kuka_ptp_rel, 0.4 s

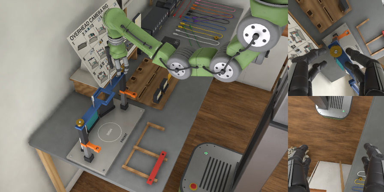R joints 89 -53 41 115 134 128 35, 84 -368 191, 0 0 -100, 98 17 0, 126, tips 18 -74 147, 18 74 147, -18 74 147, -18 -74 147. L joints -6 21 32 58 122 145 92, 591 141 282, 0 0 -100, -80 59 0, 44, tips 19 30 147, 18 -30 147, -18 -30 147, -18 30 147. Torso joints 847. Base. Camera 89 952 1133, 29 -62 -73, -90 -43 0

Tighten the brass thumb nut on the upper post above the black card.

R: PTP_REL {A1 -0.06, A2 0.00, A3 -0.01, A4 0.01, A5 -0.01, A6 0.00, A7 0.06}
L: PTP_REL {A1 0.23, A2 -0.48, A3 -2.33, A4 4.20, A5 -2.42, A6 2.95, A7 18.66}
L: GRIP(44.4)
